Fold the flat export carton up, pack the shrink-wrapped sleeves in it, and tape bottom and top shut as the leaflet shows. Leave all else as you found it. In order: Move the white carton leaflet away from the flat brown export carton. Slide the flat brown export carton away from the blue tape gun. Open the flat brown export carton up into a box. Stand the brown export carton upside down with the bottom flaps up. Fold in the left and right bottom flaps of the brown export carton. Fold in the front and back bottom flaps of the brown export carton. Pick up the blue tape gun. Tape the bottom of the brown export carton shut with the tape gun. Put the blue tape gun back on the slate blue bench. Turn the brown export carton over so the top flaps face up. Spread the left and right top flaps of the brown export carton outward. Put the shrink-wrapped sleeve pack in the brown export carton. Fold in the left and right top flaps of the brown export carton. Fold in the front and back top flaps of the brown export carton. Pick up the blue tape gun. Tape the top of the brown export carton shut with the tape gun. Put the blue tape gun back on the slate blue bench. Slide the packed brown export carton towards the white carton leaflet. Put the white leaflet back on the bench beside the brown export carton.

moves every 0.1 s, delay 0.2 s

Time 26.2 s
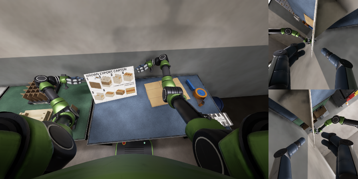C557 R511648397410522464522451416044t500469646i512530646m488530647e562622316 L391648367597521513478550584044t500531646i512470646m488470646e403634285 E500557

R529513493490515501500 L495507480490493497500
R540517491487521501500 L502511472484488496500
R551523490483527501500 L512515464479484495500
R560527488480532502500 L520517459476480494500
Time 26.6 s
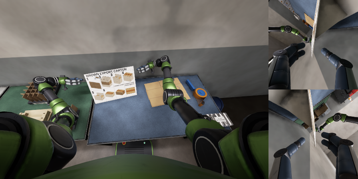C557 R515650397407520470515446417044t500469646i512530646m488530647e564626312 L389649364597520515476554580044t500531646i512470646m488470646e403635283 E500557

R565529488479535502500 L526517458474477493500
R566529488478536502500 L530517458474475493500
R566529488478536502500 L533516457475474493500
R565529487477536502500 L535515457476474493500
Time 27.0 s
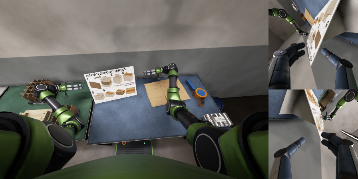C557 R532658395401516498491430429044t500469646i512530646m488530647e570639298 L394655353593520530465574558044t500531646i512470646m488470646e413646271 E500557

R564530486477536502500 L536515457478473494500
R563530486477536502500 L537515458479472494500
R564530487478536502500 L538519460480471495500
R564529489478536502500 L538523463481471496500
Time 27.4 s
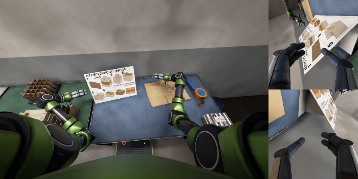C557 R553667392407518533469415457044t500469646i512530646m488530647e573647284 L404660340583525551459588524044t500531646i512470646m488470646e430655257 E500557

R559527490480533502500 L534530472484475497500
R551524491482529501500 L527534482489481498500
R540518492485523501500 L519534492493489498500
R529514494489518500500 L512529498497494499500
